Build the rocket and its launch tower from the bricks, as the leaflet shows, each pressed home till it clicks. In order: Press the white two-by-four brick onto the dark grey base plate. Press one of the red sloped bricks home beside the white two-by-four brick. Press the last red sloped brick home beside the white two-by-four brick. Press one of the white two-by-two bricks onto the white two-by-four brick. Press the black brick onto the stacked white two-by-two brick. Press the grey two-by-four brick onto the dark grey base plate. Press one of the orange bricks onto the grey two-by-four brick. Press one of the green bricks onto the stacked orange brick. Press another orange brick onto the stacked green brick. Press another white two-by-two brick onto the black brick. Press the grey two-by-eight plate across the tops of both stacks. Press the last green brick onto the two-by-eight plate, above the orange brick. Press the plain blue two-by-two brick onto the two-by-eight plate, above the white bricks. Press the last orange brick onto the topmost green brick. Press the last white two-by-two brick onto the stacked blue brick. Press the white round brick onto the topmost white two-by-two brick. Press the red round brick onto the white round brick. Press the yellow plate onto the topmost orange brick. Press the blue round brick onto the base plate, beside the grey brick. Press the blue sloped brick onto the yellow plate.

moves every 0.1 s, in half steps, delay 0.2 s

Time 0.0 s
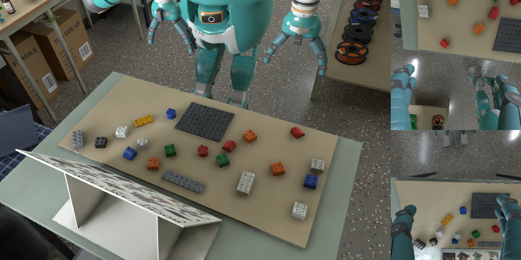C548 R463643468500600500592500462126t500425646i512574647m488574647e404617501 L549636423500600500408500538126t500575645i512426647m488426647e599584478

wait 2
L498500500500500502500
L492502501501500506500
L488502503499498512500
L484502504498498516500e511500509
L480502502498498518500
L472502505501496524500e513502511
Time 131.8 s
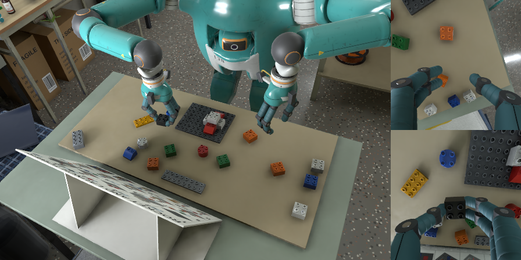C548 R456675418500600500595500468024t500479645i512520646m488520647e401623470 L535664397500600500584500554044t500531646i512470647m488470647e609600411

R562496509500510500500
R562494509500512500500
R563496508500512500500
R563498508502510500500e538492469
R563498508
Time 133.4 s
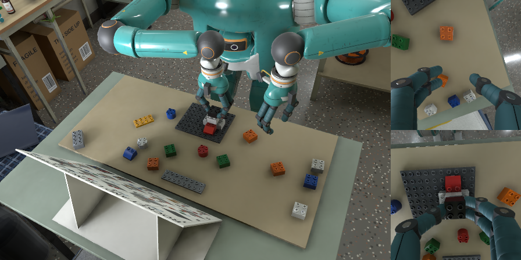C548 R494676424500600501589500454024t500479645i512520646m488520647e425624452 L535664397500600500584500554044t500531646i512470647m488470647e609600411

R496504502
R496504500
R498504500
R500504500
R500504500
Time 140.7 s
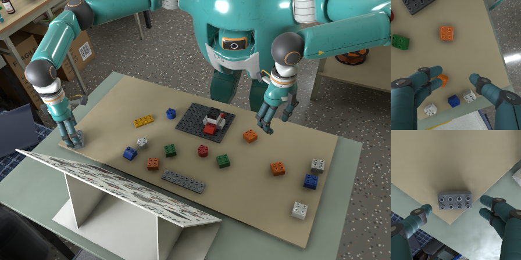C548 R383682414500600500531500405078t500452645i512547647m488547647e390625489 L535664397500600500584500554044t500531646i512470647m488470647e609599411

R500516502t500505500i500497500m500497500
R500520502t500502500i500498500m500498500
R500520502t500503500i500497500m500497500
R502520502t500499500i500499500m500499500
R502516502
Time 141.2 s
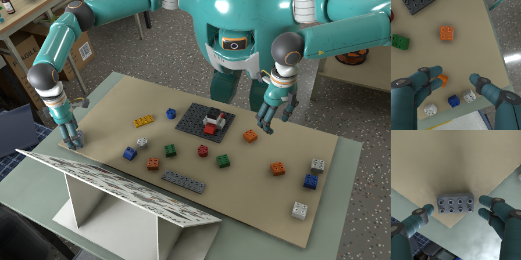C548 R383686415500600500530500405073t500455645i512545647m488545647e389626489 L535664397500600500584500554044t500531646i512470647m488470647e609599411

R500510500t500499500
R500504500
hold
Rt500504500i500496500m500496500
Rt500512500i500488500m500488500
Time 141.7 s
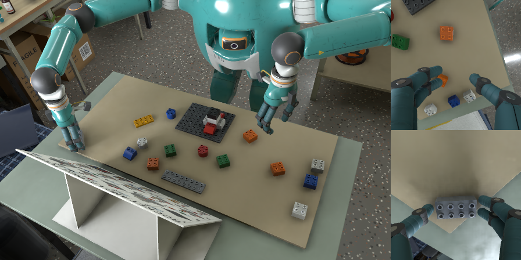C548 R383689415500600500531500405073t500455645i512544647m488544647e389627489 L535664397500600500584500554044t500531646i512470647m488470647e609599411

Rt500512500i500488500m500488500
Rt500503500i500498500m500498500
Rt500506499i500497499m500497499
Rt500510498i500494499m500494499
Rt500511498i500492499m500492499
Rt500512498i500490499m500490499
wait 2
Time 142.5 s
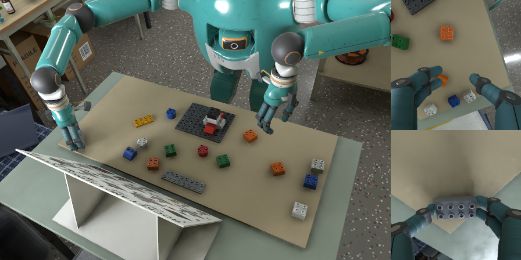C548 R383689415500600500530500405059t500462645i512538646m488538647e389627489 L535664397500600500584500554044t500531646i512470647m488470647e609599411

R500498500
R500494500
R502490500
R502486500
R500482500
R500482500
R500488500
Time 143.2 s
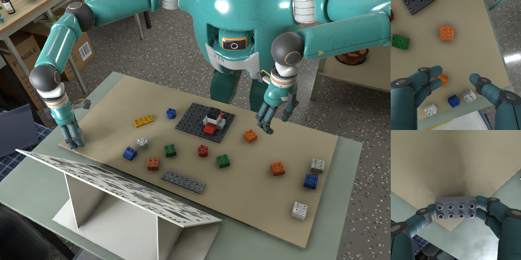C548 R383686415500600500531500405059t500462645i512538646m488538647e389627489 L535664397500600500584500554044t500531646i512470647m488470647e609599411

hold
hold
hold
R508488501
R519478504
R533476508500506500500e495482509
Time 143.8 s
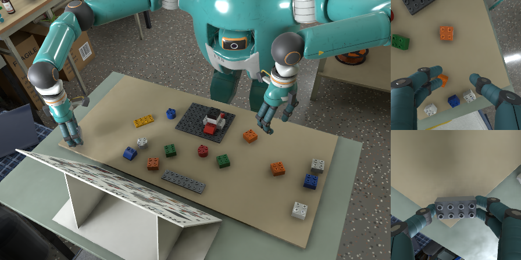C548 R383684415500600500530500405059t500462645i512538646m488538647e389626489 L535664397500600500584500554044t500531646i512470647m488470647e609599411

R548482510500512500500
R558488513500516500500
R564494514500518500500
R566500514502518500500
R568500512502518498500
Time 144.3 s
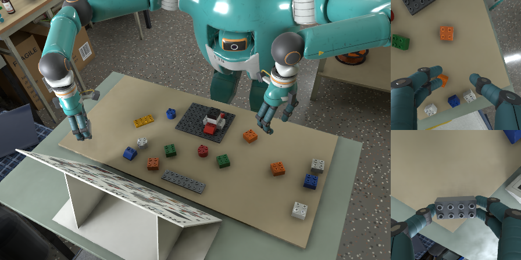C548 R392679417500600499525500403059t500462645i512538646m488538647e388622492 L535664397500600500584500554044t500531646i512470647m488470647e609600411

R568500512500518498500
R566502514500518500500
R564502512500518500500
R564500512500518498500e505494489
R564498512500518498500
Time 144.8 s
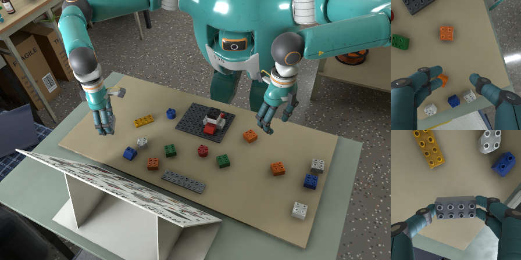C548 R410679420500600500507500400059t500462645i512538646m488538647e388623492 L535664397500600500584500554044t500531646i512470647m488470647e609600411

R562498512500518500500
R564500512500518500500
R566500512500518498500
R566500512502518498500
R564498514502518498500
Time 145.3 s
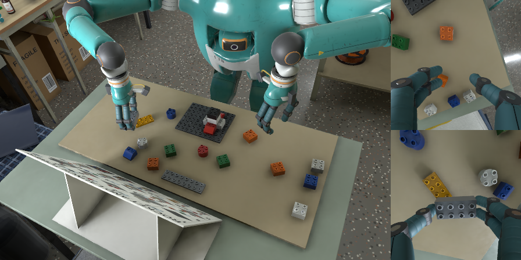C548 R430679424500600499488499401059t500462645i512538646m488538647e390622488 L535664397500600500584500554044t500531646i512470647m488470647e609600411

R564498514500518500500
R566498514500518500500
R566500514500520498500
R566502514500520498500
R566502512500518500500
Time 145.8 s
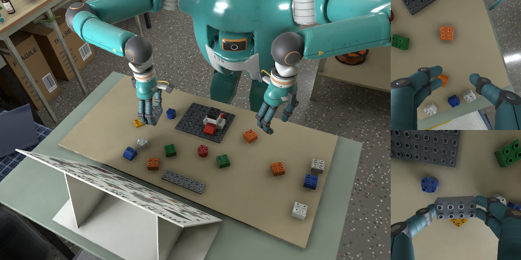C548 R448678428500600500471500404059t500462645i512538646m488538647e394624480 L535664397500600500584500554044t500531646i512470647m488470647e609600411

R566502512500516500500
R568500514500512500500e534496462
R566500514500506500500
R552510512
R537524507
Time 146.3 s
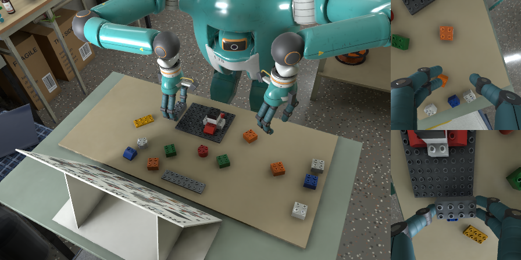C548 R467679432500600499456499410059t500462645i512538646m488538647e402624470 L535664397500600500584500554044t500531646i512470647m488470647e609600411

R521526504500502498500
R508526503
R502516502
hold
hold
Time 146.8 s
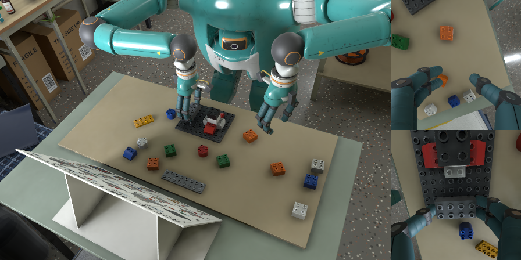C548 R476684434501600499455499411059t500462645i512538646m488538647e407628465 L535664397500600500584500554044t500531646i512470647m488470647e609599411

R500504498
R500506498
R500506498
R500506500
R500506500
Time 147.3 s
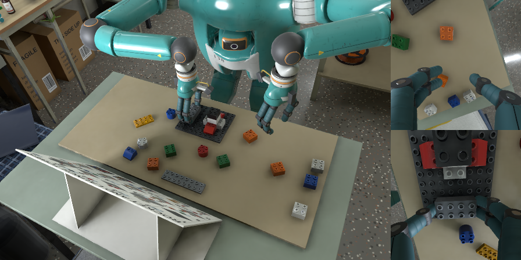C548 R476685433501600499455499411059t500462645i512538646m488538647e407629465 L535664397500600500584500554044t500531646i512470647m488470647e609599411

R498504500
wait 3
R500502500t500506500i500495500m500495500
R500500500t500499500i500499500m500499500
R500498500t500498500i500502500m500502500
R500494500t500497500i500503500m500503500
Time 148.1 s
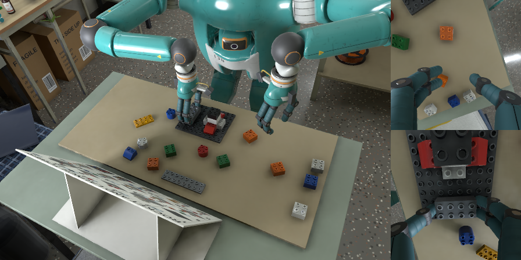C548 R476686433501600499455499411060t500461645i512538647m488538647e407629465 L535664397500600500584500554044t500531646i512470647m488470647e609599411

R500486500t500497500i500504500m500504500
R500478500500500502500t500500499i500501500m500501500
R500476500502500502500t500499500m500501500
R502476500t500504500i500496500m500496500
R500484500t500505501i500495500m500495500
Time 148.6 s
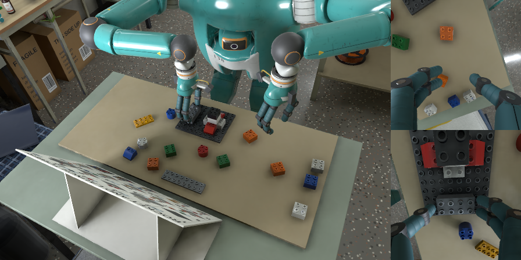C548 R476683433500600499455499411066t500458645i512541647m488541647e407627465 L535664397500600500584500554044t500531646i512470647m488470647e609599411

Ri500495500
R500498500t500505500i500495500m500495500
hold
Rt500513497i500490498m500490498
Rt500505500i500495500m500495500
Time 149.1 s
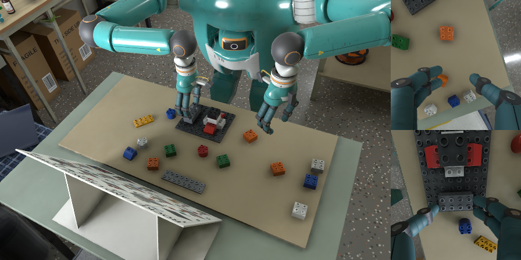C548 R476680433500600500455500411054t500464646i512535647m488536647e408626464 L535664397500600500584500554044t500531646i512470647m488470647e609599411

Rt500504500i500495500m500495500
Rt500502501i500497501m500496501
Rt500505499i500496499m500496499
Rt500515496i500489497m500489497
Rt500502500i500498500m500498500
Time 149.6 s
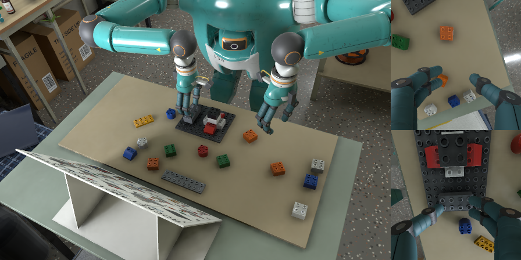C548 R476680433500600500455500411039t500472645i512528646m488528647e408625464 L535664397500600500584500554044t500531646i512470647m488470647e609599411

Rt500506498i500494499m500494499
Rt500500503i500499502m500499502
Rt500501502i500498501m500497501
Rt500501502i500498501m500498501
Rt500502500
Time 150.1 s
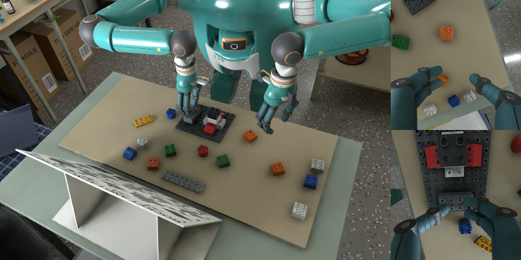C548 R476680433500600500455500411023t500481644i512521646m488521646e408625464 L535664397500600500584500554044t500531646i512470647m488470647e609599411

Rt500510496i500492498m500492498
Rt500504500i500496500m500495500
Rt500503501i500496501
Rt500500502i500498501m500497501
Rt500503501i500496501m500496501
Ri500495500m500496500
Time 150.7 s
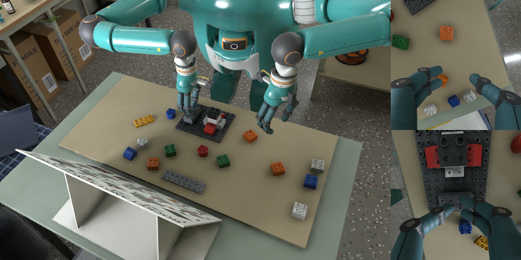C548 R476680433500600500455500411012t500486645i512516646m488515646e408626464 L535664397500600500584500554044t500531646i512470647m488470647e609599411

Rt500506498i500495499m500496499
Rt500501500i500497500m500498500
R500504500i500499500m500499500
R500508500
hold
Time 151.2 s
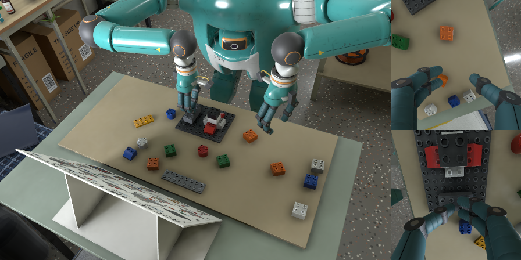C548 R476680433500600500455500411003t500491645i512510646m488510646e408625464 L535664397500600500584500554044t500531646i512470647m488470647e609599411

hold
hold
R500504500
R500508500
R500512500
R500516500
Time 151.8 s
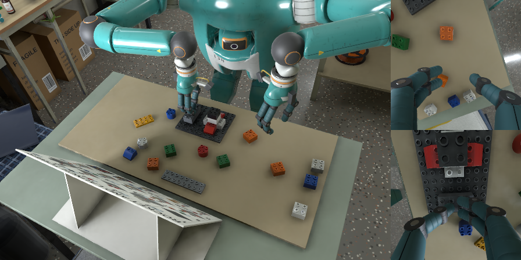C548 R476681433500600500455500411004t500489646i512510647m488510647e408626464 L535664397500600500584500554044t500531646i512470647m488470647e609599411

R500520502
R500520502
R500520504
R500522504
Rt500502499i500502502m500502502
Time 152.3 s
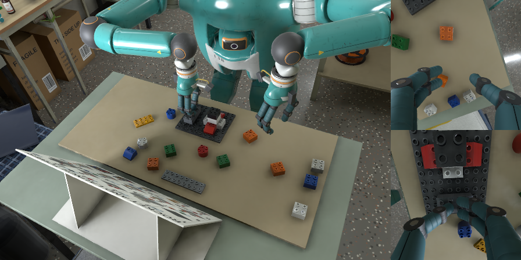C548 R476682433500600499455499411004t500488646i512509646m488509645e408627464 L535664397500600500584500554044t500531646i512470647m488470647e609599411

R500522504
Rm500503503
R500522504t500503499i500503503
R500524504t500504498i500504503
Rm500504503
Rt500505498i500505503
Ri500505504m500505504
Rt500506498i500506504
R500520504m500506504
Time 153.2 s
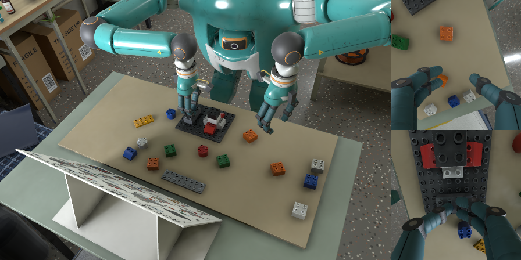C548 R475683433500600498455498411004t500487646i512508645m488508645e408627464 L535664397500600500584500554044t500531646i512470647m488470647e609599411

R500516504t500506498i500507504m500506504
R500512502t500506498m500506504
R500506502
R500502500t500500501m500506503
R500496500t500497501
R500490500t500496501i500504501m500505501
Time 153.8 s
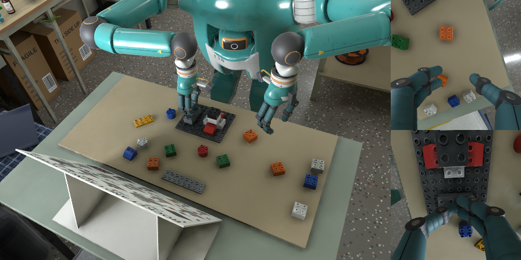C548 R476682433500600499455499411000t500493644i512510648m488510648e408627464 L535664397500600500584500554044t500531646i512470647m488470647e609599411

R500486500i500499499m500501499
R500486500i500496497m500497497
Rm500496497
hold
hold
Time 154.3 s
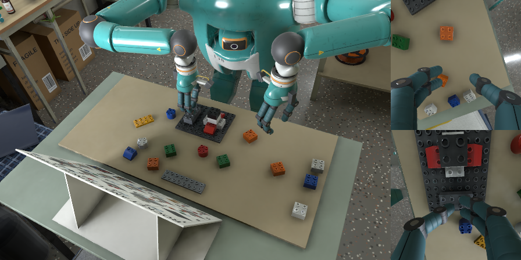C548 R476679433500600500455500411007t500489645i512513648m488513648e408625464 L535664397500600500584500554044t500531646i512470647m488470647e609599411

R488496483500498500500m500499500
R477492464500494500500t500495500i500505500m500504500
R467492446500486500500t500494500i500506500m500505500
R459496432500478500500t500496500i500504500m500504500
R452500425500474500500t500490500i500510500m500510500
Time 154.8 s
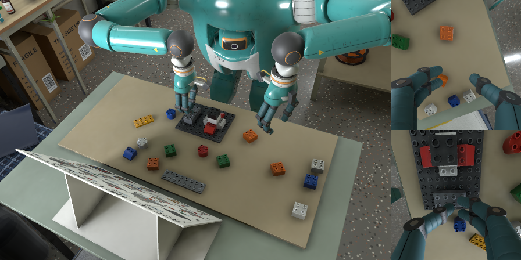C548 R474678431500600500456500410005t500489645i512510646m488511646e407625464 L535664397500600500584500554044t500531646i512470647m488470647e609599411

R450502422500472500500t500496500i500504500m500505500
R452502421498472500500t500489500i500511500m500512500
R452502421498472500500t500490500i500511500m500511500
R452504423498472500500
R454506425498474502500t500495500e527494476
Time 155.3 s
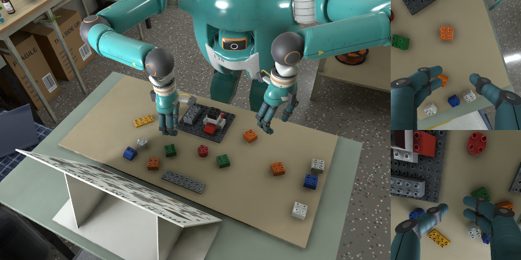C548 R462678411501600501477501403024t500479645i512520646m488520646e409625463 L535664397500600500584500554044t500531646i512470647m488470647e609599411

R459510430498480502500i500502500
R464512438498486500500
R475520457
R485526478
R493518493
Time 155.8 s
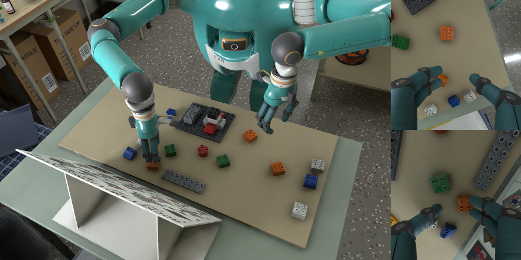C548 R449680390500600500500500400044t500469645i512530647m488530646e417625457 L535664397500600500584500554044t500531646i512470647m488470647e609600411

R498506498
hold
hold
R500504500
R502508498t500501500
R502514498t500504499i500497499m500497499
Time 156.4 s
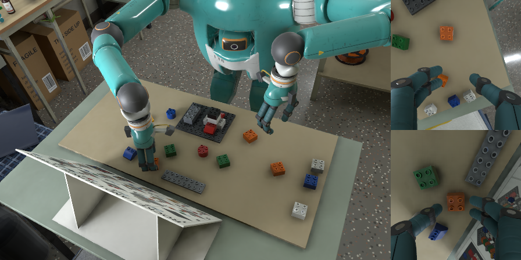C548 R447683387500600500500500400044t500469645i512530647m488530646e418627456 L535664397500600500584500554044t500531646i512470647m488470647e609600411

R502516500t500501500i500498500m500498500
R500518500t500503500i500498500m500498500
R500516500500502500500t500499501i500500501m500500501
R500514500
R500508500t500499500
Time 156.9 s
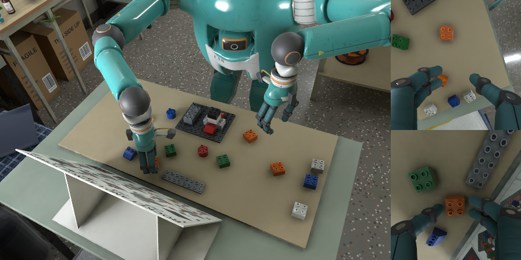C548 R447687386500600500500500400040t500471645i512528646m488528646e419629456 L535664397500600500584500554044t500531646i512470647m488470647e609600411

R500504500
hold
Rt500509500i500491500m500491500
Rt500512500i500487500m500488500
Rt500506500i500495500m500495500
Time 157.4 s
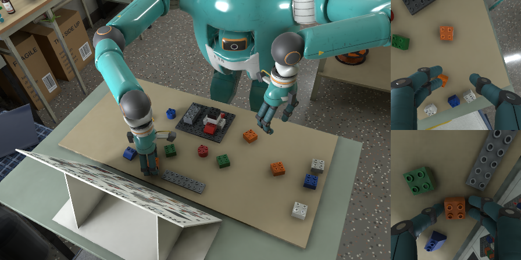C548 R447689386500600500499500400040t500471645i512528647m488528647e419630456 L535664397500600500584500554044t500531646i512470647m488470647e609600411

Rt500503499i500497499m500497499
Rt500507496i500494497m500495497
Rt500511496i500491497m500492497
Ri500492497
Rt500511497i500491498m500492498
hold
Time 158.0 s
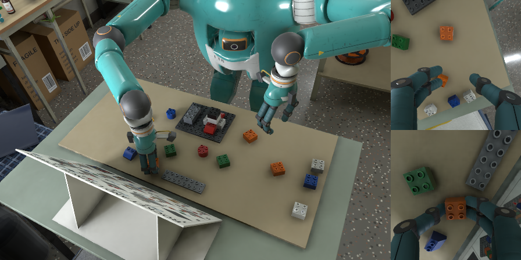C548 R447689386500600500499500400027t500477645i512522647m488522646e419630456 L535664397500600500584500554044t500531646i512470647m488470647e609600411

hold
R500498498i500491497
R500494498
R502488500
R500486500
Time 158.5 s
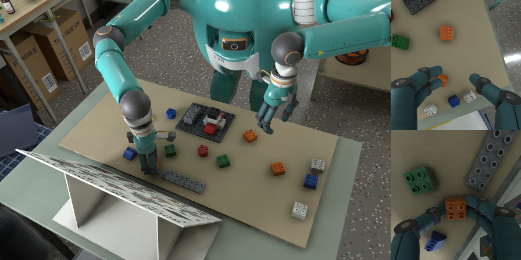C548 R447689386500600500499500400027t500478645i512522647m488522646e419630456 L535664397500600500584500554044t500531646i512470647m488470647e609600411

R500482500
R500482502
R500488502
hold
hold
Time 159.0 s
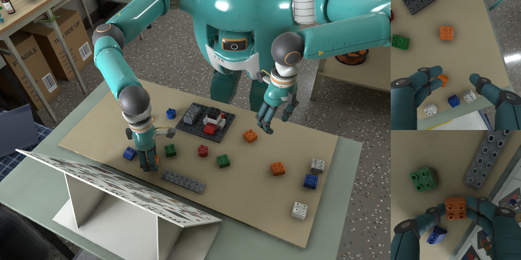C548 R447685386500600500499500400027t500478645i512522647m488522646e419628456 L535664397500600500584500554044t500531646i512470647m488470647e609600411

hold
R505490505
R508480513500496500500
R512476519500486500500e489482507
R515480526502476500500
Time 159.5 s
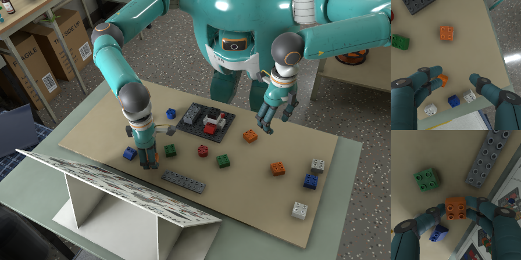C548 R448683387500600500500500400027t500478645i512522647m488522646e418628456 L535664397500600500584500554044t500531646i512470647m488470647e609600411

R518486534502470500500
R523496537502468500500
R525500539500468498500
R527502541500468498500
R525500541502468500500
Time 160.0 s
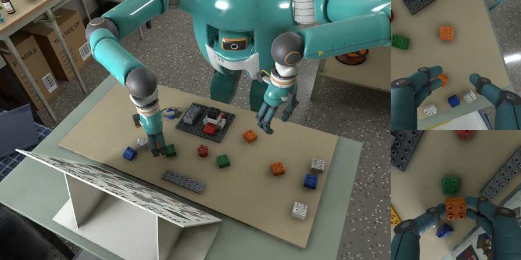C548 R453679396500600500525500403027t500478645i512522647m488522646e414625459 L535664397500600500584500554044t500531646i512470647m488470647e609599411

R525496541502468500500
R525496541502470498500
R523498541502470498500
R525500543502468500500e489494509
R525500541500468500500
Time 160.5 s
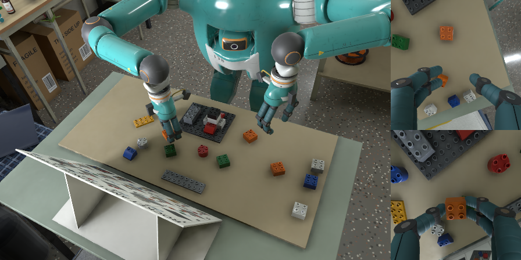C548 R460678407501600501552500415027t500478645i512522647m488522646e410626462 L535664397500600500584500554044t500531646i512470647m488470647e609599411

R525500541500468500500
R525500541502468498500
R525498541502468498500
R525498541502468500500
R525498541500468500500
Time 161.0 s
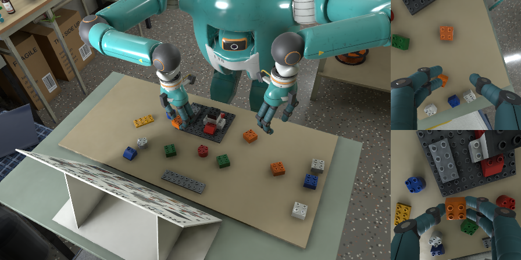C548 R467678419501600501576500435027t500478645i512521647m488522646e408626464 L535664397500600500584500554044t500531646i512470647m488470647e609600411

R525500541500472500500
R523502541502484500500
R523506539
R518510528
R510514517
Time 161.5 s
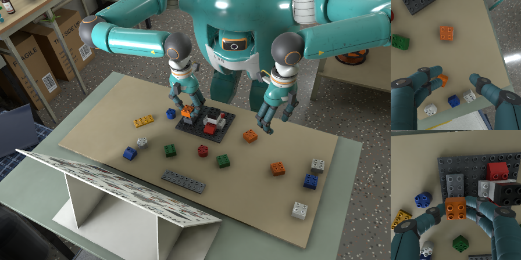C548 R474678430501600502589500454027t500478645i512521647m488522646e407626464 L535664397500600500584500554044t500531646i512470647m488470647e609600411

R505512507
hold
hold
hold
R500500500
R500502500
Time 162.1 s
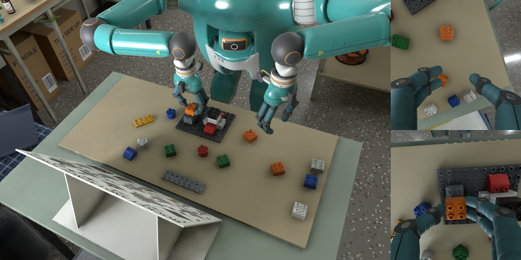C548 R476681434501600502589500454027t500478645i512521647m488522646e408628464 L535664397500600500584500554044t500531646i512470647m488470647e609600411

R500504500498500500500
R500504500
R498504500
R498504500
hold
hold
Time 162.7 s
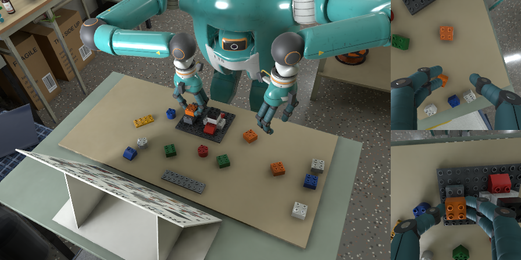C548 R476682434501600501589500454027t500478645i512521647m488522646e407628464 L535664397500600500584500554044t500531646i512470647m488470647e609600411

R500504500t500513496i500490497m500490498
R500508500t500514495i500489496m500490497
R500512500
R500512500i500489497
R500512500
R500512500
hold
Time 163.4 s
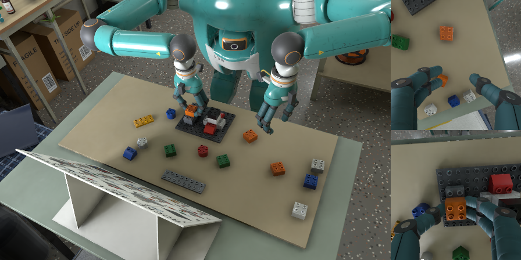C548 R476683434501600501589500454026t500478645i512521646m488521646e407629464 L535664397500600500584500554044t500531646i512470647m488470647e609600411

R500512500
R500514500
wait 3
R500508500t500507498i500495499m500495499
R500504500t500500501i500499500m500499500
R500502500t500499500i500501500m500501500
R500502500t500498500i500503500m500503500
R500496500t500497499i500504500m500504500
R500490500t500495500i500506500m500506500
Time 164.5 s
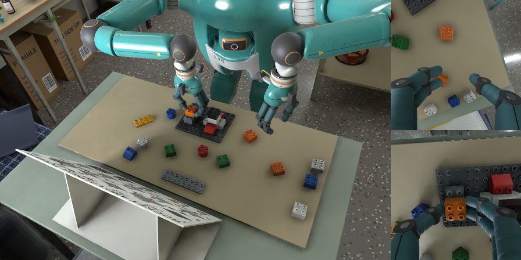C548 R476683433501600501589500454029t500476646i512522646m488522646e407629464 L535664397500600500584500554044t500531646i512470647m488470647e609600411

R500480498t500495500
R500476498
R500472500
R500474502
R500484502
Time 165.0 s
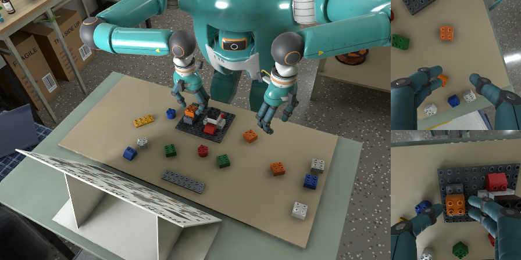C548 R476679433501600501589500454041t500470645i512528647m488529646e408627464 L535664397500600500584500554044t500531646i512470647m488470647e609600411

R500494500
hold
hold
R494496485
R486492467i500501500
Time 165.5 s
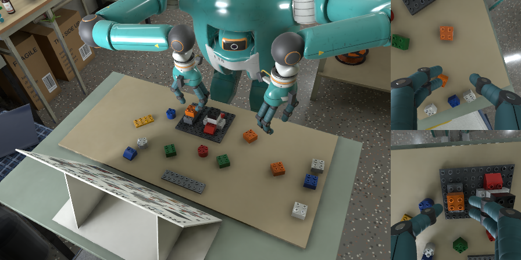C548 R476676433501600501589500454042t500470645i512529647m488529646e408625464 L535664397500600500584500554044t500531646i512470647m488470647e609600411

R478492454500502500500
R476496451500508500500
R478498456500518500500
R481500464500526500500t500499500m500501500
R482502468498530500500
